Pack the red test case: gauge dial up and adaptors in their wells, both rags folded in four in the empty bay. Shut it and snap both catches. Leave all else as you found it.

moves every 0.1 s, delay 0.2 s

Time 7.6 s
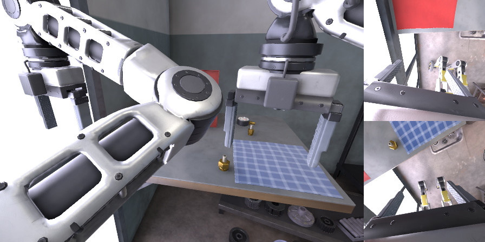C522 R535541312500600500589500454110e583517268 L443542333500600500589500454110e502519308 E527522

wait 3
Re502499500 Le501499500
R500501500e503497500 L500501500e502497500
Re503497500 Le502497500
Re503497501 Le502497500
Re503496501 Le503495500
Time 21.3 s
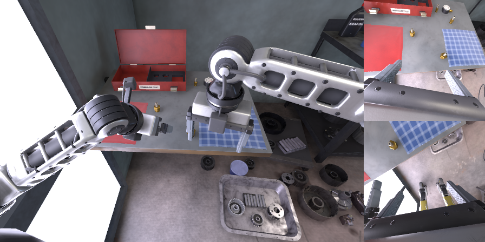C545 R521590318500600500595500469110e584540283 L479598342520576562595500469110e408585281 E518545

hold
hold
Le507508494
Le517518487
Le523523483
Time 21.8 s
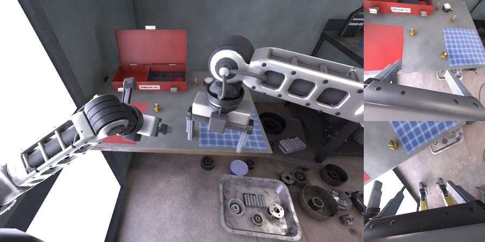C545 R521590319500600500595500469110e584540283 L479598342520576561595500469110e408585281 E518545

Le526523483
Le528522483
Le530519483
Le532517483
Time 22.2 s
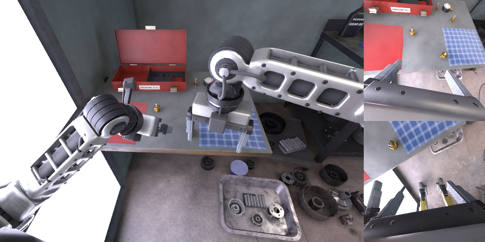C545 R521590318500600500595500469110e584540283 L479598342520577561595500469110e417594275 E518545

Le533515483
Le534513484
Le524508490
hold
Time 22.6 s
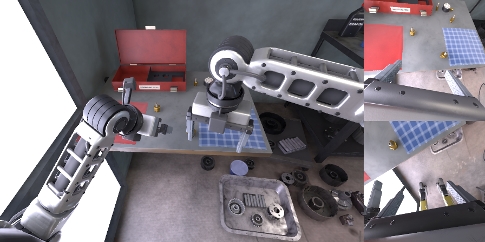C545 R521590319500600500595500469110e584540283 L479598342520577561595500469110e431602267 E518545

hold
hold
hold
R518502498502500499500
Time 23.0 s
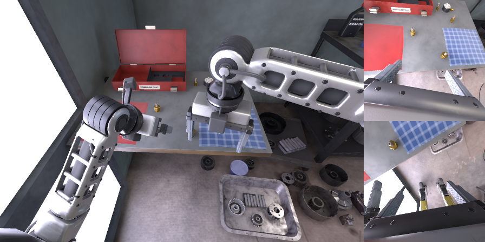C545 R521590318500600500595500469110e584540283 L479598342520576561595500469110e437604265 E518545

R536504496504500499500
R544505495505500499500
R543504495504500498500
R542504495504500498500
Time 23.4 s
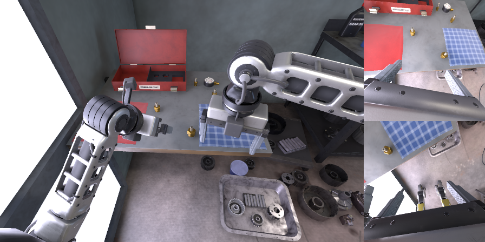C545 R531591317501600504595500469110e591540280 L479598342520576561595500469110e436604265 E518545

R543504495504500499500
R543504494504500499500
R542504495505500498500
R541505496504500498500
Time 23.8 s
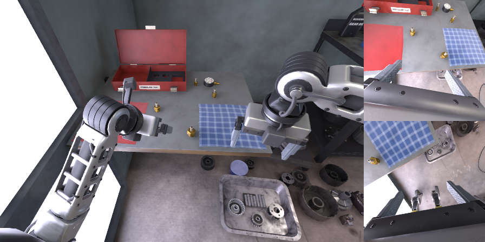C545 R551592315503599511595500469110e606540268 L479598342520576561595500469110e436604265 E518545

R542505497504500498500
R542504497504500498500
R540503496505500498500
R541504496505500498500
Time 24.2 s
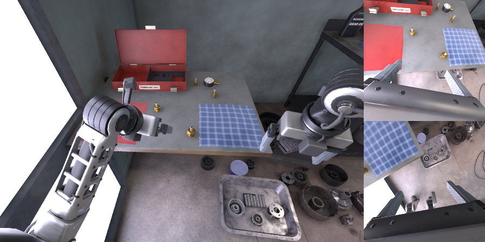C545 R569594313506598518595500469110e617540255 L479598342520576561595500469110e436604265 E518545

R539505496504500499500
R524503498
R508501500
hold
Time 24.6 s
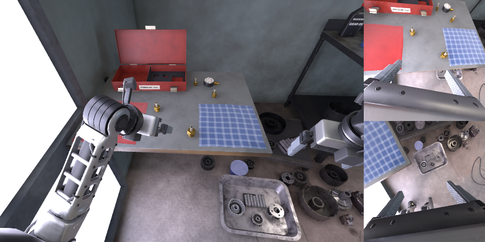C545 R587596311507597525595500469110e624540239 L479598342520576561595500469110e436604265 E518545

hold
L500500500 B500500501
B503500509
B509500525
R499500501 L499501501 B515501542
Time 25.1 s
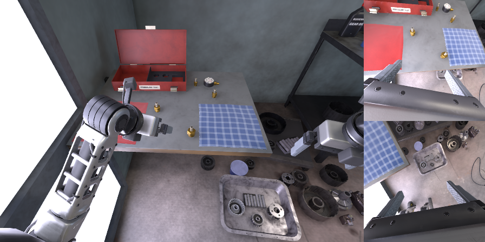C545 R587596312508597524595500469110e625540241 L479598342520576561595500469110e436604265 E518545

B519501554
R499500501 B521501562
R499500501 B522501564
L499500500 B522501561
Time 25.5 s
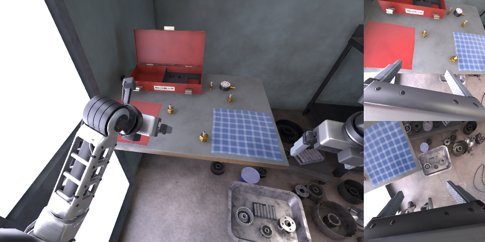C545 R587596312508597524595500469110e625540239 L479598342520576561595500469110e436604264 E518545

B519501554
B514501541
R501499498 L501500499 B508500525
B505500508
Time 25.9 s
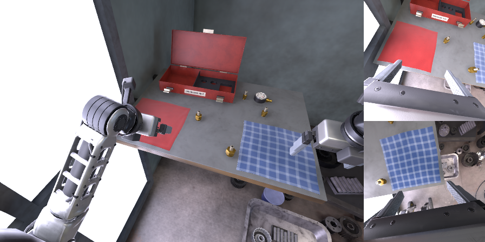C545 R587596312508597524595500469110e624540240 L478598342520577561595500469110e436604264 E518545

L502499499 B512500498
B526500494
R501502502500500500500 B540500493
R501502502 B544500492
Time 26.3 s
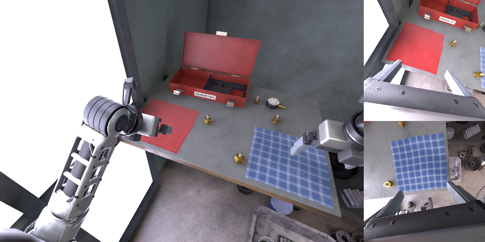C545 R587596312508597525595500469110e626540242 L479598343520576562595500469110e437604267 E518545

L500501501 B539500493
B526500496
hold
hold
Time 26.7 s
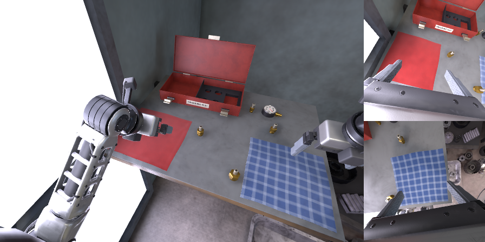C545 R587596311508597524595500469110e625540240 L479599342520577561595500469110e437604265 E518545

B499500500
B502500499
B504500499
B504500499
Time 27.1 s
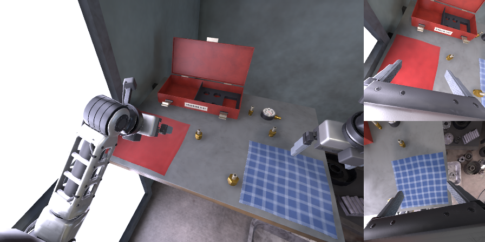C545 R587596312508597525595500469110e625540240 L479598343520576561595500469110e437604265 E518545

B505500499
B506500499
B507500499
B508500499
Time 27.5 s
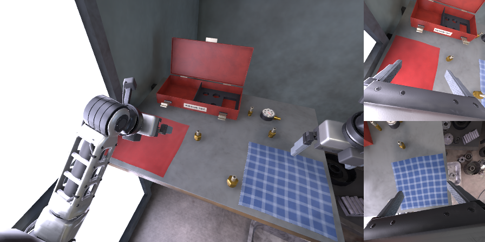C545 R587596312508597525595500469110e625540240 L479598342520576561595500469110e437604265 E518545

B508500499
B508500499
B509500498
B510500498
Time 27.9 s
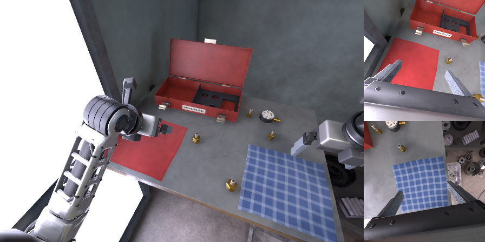C545 R587596311508597525595500469110e625540240 L479598342520576561595500469110e437604265 E518545

B510500498
B510500498
B510500498
B510500498
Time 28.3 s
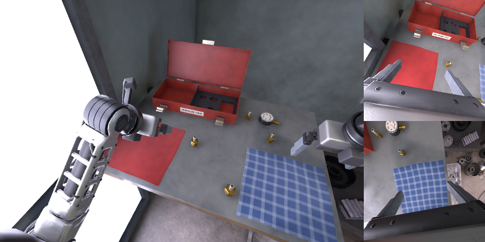C545 R587596311508597525595500469110e625540239 L479598342520576561595500469110e436604264 E518545

B511500498
B511500499
B510500499
B510500498
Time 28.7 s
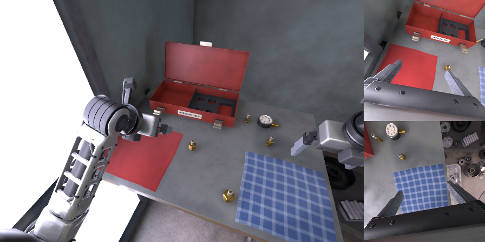C545 R587596312508597525595500469110e625540240 L479598342520576561595500469110e437604265 E518545

B510500498
B510500498
B509500498
B508500498
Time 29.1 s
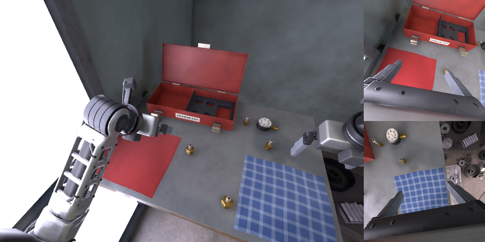C545 R587596312508597525595500469110e625540239 L479598342520576561595500469110e436604265 E518545

B508500499
B508500499
B507500499
B506500499
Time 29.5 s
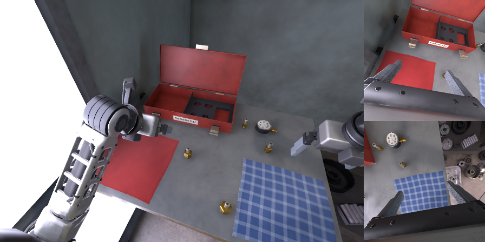C545 R587596312508597525595500469110e625540239 L479598342520576561595500469110e436604265 E518545

B505500499
B504500499
B504500499
hold
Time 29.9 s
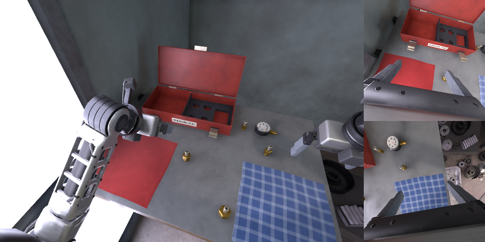C545 R587596311508597525595500469110e625540239 L479598342520576561595500469110e437604265 E518545

B502500500
hold
hold
hold
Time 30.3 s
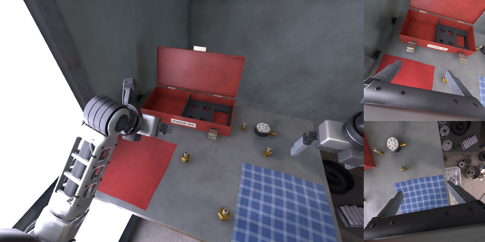C545 R587596312508597525595500469110e625540239 L479598342520576561595500469110e436604264 E518545

hold
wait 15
E493509
E477529
E463548
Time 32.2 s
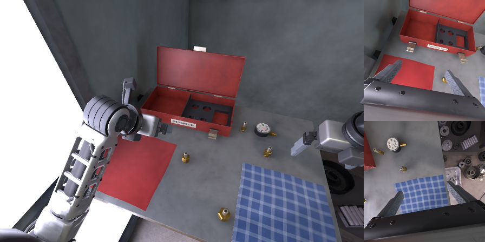C545 R586596312508597525595500470110e625540240 L478598342520576561595500469110e436604264 E518545

E460552
E472537
hold
hold
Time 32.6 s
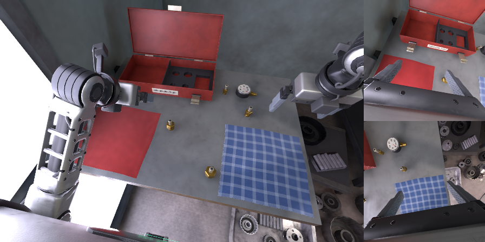C556 R574593325504597525599500483110e622536259 L463595340511576563598500483110e432600257 E510556

hold
hold
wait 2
R495502516499498500480
R490504532498496500500
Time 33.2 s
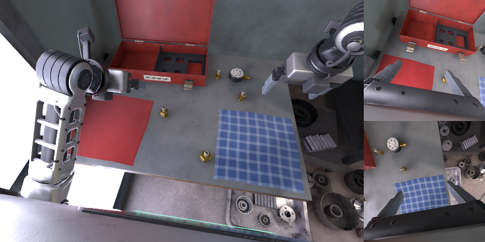C558 R572592328503597526599500486110e621536263 L460594340509576564599500486110e431600256 E508558

R487504538498495500500
R487504537498495500500
R487504536498495500500
R487503536499495500500
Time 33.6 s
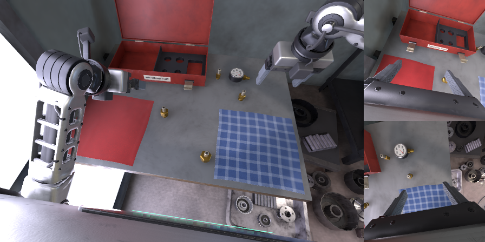C558 R567594343502598522600500493090e612537276 L460594340509576564599500486110e431600256 E508558

R488503536499495500500
R488504536498495500500
R487504536498495500500
R488503534499495500500
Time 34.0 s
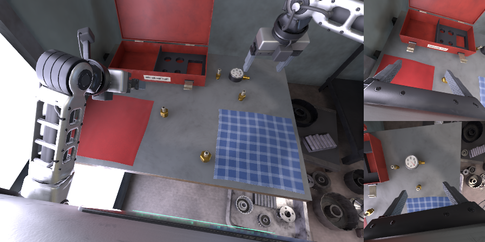C558 R562596357500598519600500500090e603538285 L460594340509576564599500486110e431600256 E508558

R493502521
R498501507
hold
R500500500
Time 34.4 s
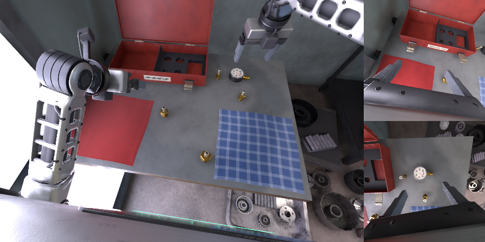C558 R558597368499598517600500505090e589538293 L460594340509576564599500486110e432600255 E508558

R500500500
R501500500 L501500500
R502500499 B500500502
L501500501 B500500504
R502500499 L501500501500501500500 B500500505
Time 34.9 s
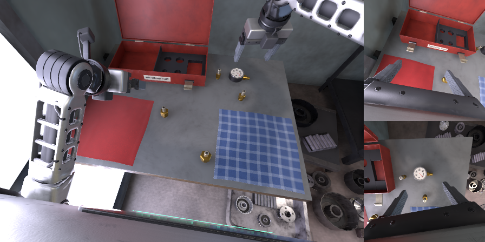C558 R558597369499598518600500505090e589538294 L460594340509576564599500486110e432600256 E508558

R503500499 L503500501 B500500506
R505500498500501500500 L504500501500501500500 B500500507
R506500497500502500500 L505500502500501500500 B500500509
R508500497 L506500502500501500500 B500500510
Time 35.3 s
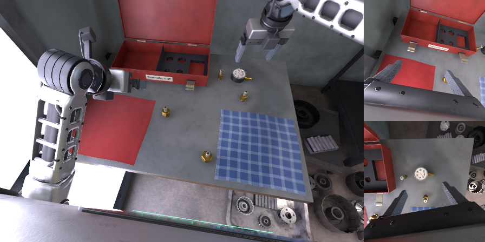C558 R559597368499598518600500505090e590538293 L461594340510576564599500485110e432600256 E508558

R508500497500501500500 L507500502500502500500 B500500511
R509500496500502500500 L508500502500502500500 B500500512
R511500495500503500500 L509500503500502500500 B500500513
R512500494499503500500 L510500503500502500500 B500500515
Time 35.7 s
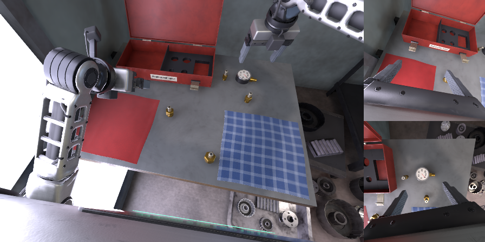C558 R562597367499598518600500503090e593538292 L463594341511576563598500483110e433600257 E508558

R513500494499502500500 L511500503500503500500 B500500516
R514500494500502500500 L511500503500503500500 B500500517
R516500493500503500500 L512500503500503500500 B500500517
R516500492500504500500 L514500503500503500500 B500500518
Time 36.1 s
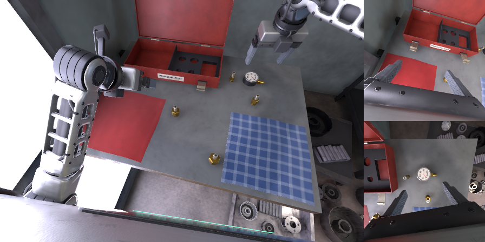C558 R568597364500598517600500498090e598538289 L468594342514577563598500478110e435599260 E508558

R516500491500504500500 L515500504500504500500 B500500519
R517500491500503500500 L515500504500504500500 B500500521
R518500490500504500500 L516500503500504500500 B500500521
R519500489500504500500 L516499503500504500500 B500500522
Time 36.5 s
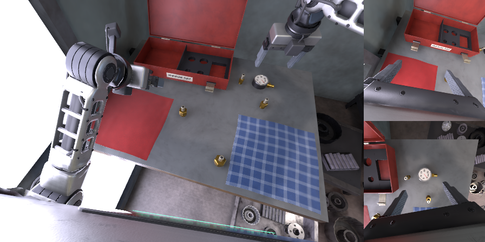C558 R574597361501598518600500494090e602538285 L474594343516577562597500474110e437599262 E508558

R520500488500504500500 L518500503500504499500 B500500522
R519500488500504500500 L518500503500504499500 B500500523
R520500487500504500500 L519500502500504500500 B500500523
R520500486500505500500 L519500502500505500500 B500500523
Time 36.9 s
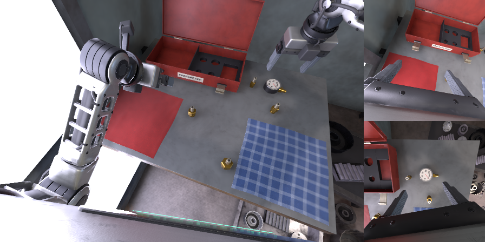C558 R584597355502598518599500487090e610538279 L482594345521577561595500468110e441599265 E508558

R521500486499505500500 L520500502500505500500 B500500523
R520501485499504500500 L519500502500504500500 B500500524
R520501485500504500500 L519500501500504500500 B500500525
R520500485500505500500 L520499501500505500500 B500500524
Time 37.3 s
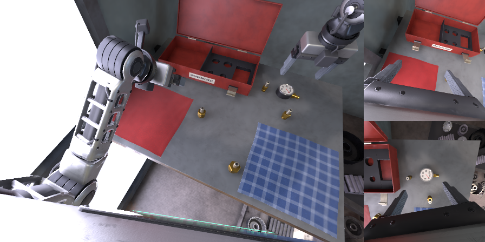C558 R593597349504598517598500480090e616537272 L491594346525577559592500461110e444598268 E508558

R520499484500505500500 L521500500500505500500 B500500524
R520500483500505500500 L521500500500505500500 B500500524
R520500483500505500500 L521500500500505500500 B500500524
R519500483500505500500 L520500499500505500500 B500500524
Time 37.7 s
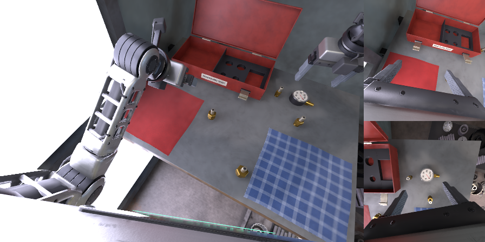C558 R601597343505598517596500474090e620537265 L498594346529577557590500455110e448597271 E508558

R518500482500505500500 L520500499500505500500 B500500523
R518500482500504500500 L520500499500505499500 B500500523
R518500482499504500500 L520500498500505499500 B500500522
R517500482499505500500 L519499498501504500500 B500500522
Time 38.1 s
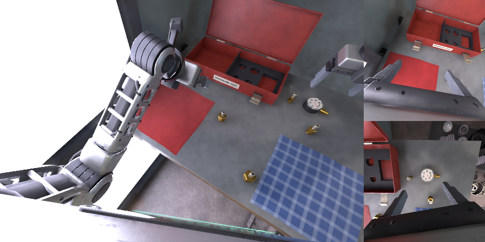C558 R609597335506598517594500466090e625536256 L508594346533577555586500449110e452596273 E508558

R517500482500505500500 L519500498500504500500 B500500521
R516500482500504500500 L518500497500504500500 B500500521
R515500483500504500500 L518500497500504500500 B500500520
R514501483500504500500 L517500497500504500500 B500500519
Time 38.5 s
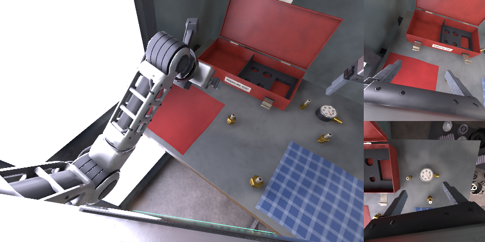C558 R618597326507598516591500459090e628534247 L517594345537577552582500442110e456595274 E508558

R514501483500504500500 L517500497500504500500 B500500518
R513500484500504500500 L516500497500504500500 B500500517
R512499484500504500500 L515500497500504500500 B500500516
R511500485500503500500 L514499497500504500500 B500500515
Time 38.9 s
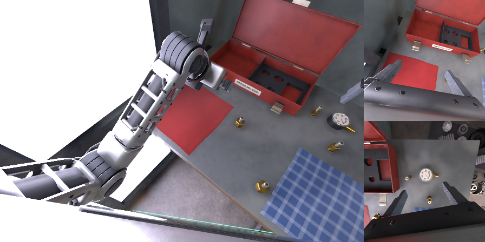C558 R623597319508598516589500454090e630533240 L524594344540577551578500438110e459594276 E508558

R510500486500503500500 L513500496500503500500 B500500514
R509500487500503500500 L512500496500503500500 B500500513
R508500487500503500500 L511500497500503500500 B500500512
R507500488499502500500 L511500497500503500500 B500500511
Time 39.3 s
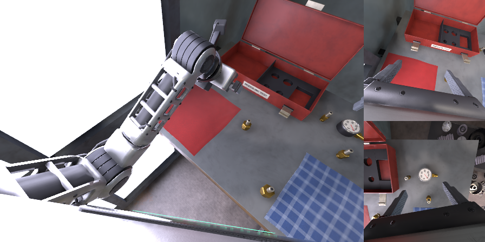C558 R628597313509598516586500449090e631532233 L531594342543577548575500434110e462593276 E508558

R507500489499502500500 L510500497 B500500510
R507500490500502500500 L509500498500502500500 B500500508
R506500491500502500500 L508500498500502500500 B500500506
R505500492500502500500 L507500497500502500500 B500500505
